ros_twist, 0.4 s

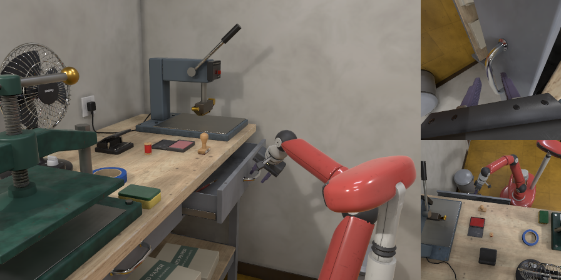R 333 -446 51, 50 -37 -78, 85 0 53, 44. Camera 40 880 578, 34 -90 -27, -94 -35 1

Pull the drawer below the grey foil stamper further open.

twist: {linear: {x: 0.002, y: 0.000, z: -0.004}, angular: {x: 0.00, y: 0.02, z: 0.00}}
gripper: {position: 0.004}
